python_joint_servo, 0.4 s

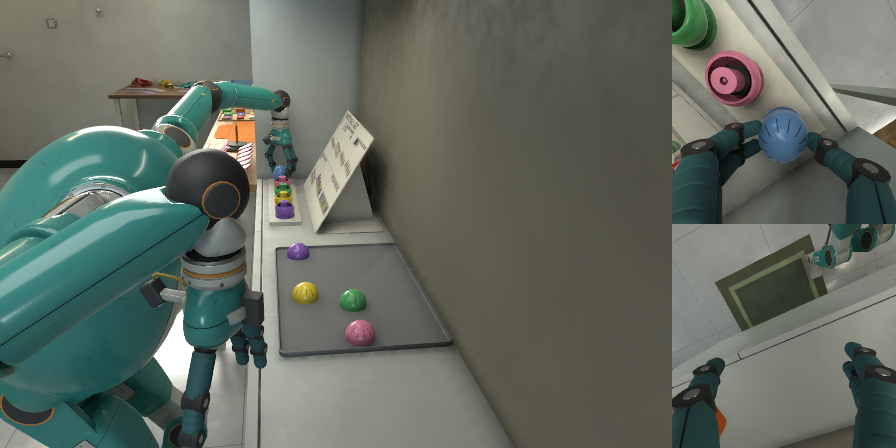R joints -28 81 82 124 -72 115 135, 250 -480 168, 0 0 -100, 36 93 0, 126, tips 0 -75 146, 12 74 147, -12 74 147. L joints 78 109 -80 52 -59 80 98, 354 750 59, 0 0 -100, -73 68 0, 46, tips 0 31 145, 12 -31 146, -12 -31 146. Torso joints 393. Base. Camera 301 -908 543, 14 91 -38, 99 -14 2
right.servo_j([-0.495, 1.410, 1.433, 2.160, -1.265, 2.011, 2.357])
right.gripper.move(0.126)
right.move_thumb(0.000, -0.075, 0.146)
right.move_index(0.012, 0.074, 0.147)
right.move_middle(-0.012, 0.074, 0.147)
left.servo_j([1.368, 1.897, -1.404, 0.909, -1.037, 1.392, 1.716])
left.gripper.move(0.046)
left.move_thumb(0.000, 0.031, 0.145)
left.move_index(0.012, -0.031, 0.146)
left.move_middle(-0.012, -0.031, 0.146)
torso.move(0.393)
base.move(0.000, 0.000, 0.000)

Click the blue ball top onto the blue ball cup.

left.servo_j([1.373, 1.901, -1.397, 0.906, -1.045, 1.405, 1.716])
left.gripper.move(0.031)
left.move_thumb(0.000, 0.016, 0.141)
left.move_index(0.012, -0.018, 0.143)
left.move_middle(-0.012, -0.018, 0.143)
